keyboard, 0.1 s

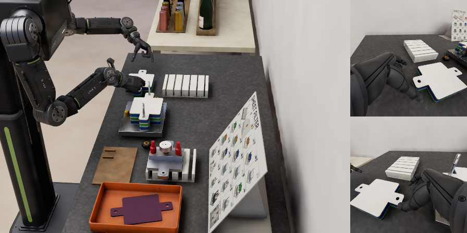R -184 1007 1758, 5 71 70, 100 0 -8, 35, tips 13 7 104, 13 72 105, 5 37 63, -8 34 55, -18 33 50. L -168 1007 1995, -6 71 -71, -100 0 8, 60, tips 13 10 103, 13 -88 104, 5 -37 63, -8 -34 55, -17 -33 50. Base. Camera 1882, -1 56 83, 100 1 0

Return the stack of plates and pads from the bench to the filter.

R> f13 w4 x1 L> f13 s4 x16 thumb 0 -5 0 index 1 4 0
